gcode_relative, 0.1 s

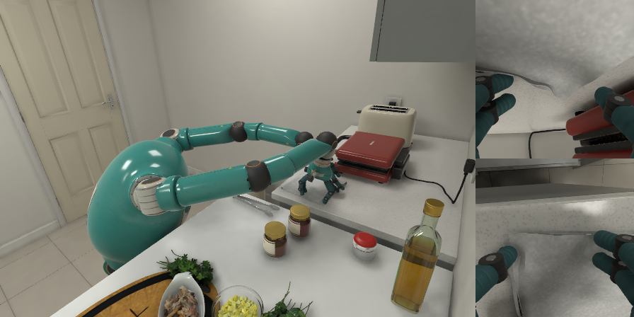R 653 -123 23, -9 10 -99, -69 71 13, 72, tips 0 -45 145, 12 44 146, -12 44 146. L 783 -49 29, 60 -13 -79, 36 92 12, 76, tips 0 47 146, 12 -46 147, -12 -46 147. Camera 304 -970 614, 6 90 -43, 99 -10 -7

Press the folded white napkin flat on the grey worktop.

T1 G91 G1 X-0.9 Y-0.6 Z-0.1 A0.0 B0.0 C0.0 S71.4
T2 G91 G1 X0.0 Y0.0 Z0.0 A0.0 B0.0 C0.0 S77.3
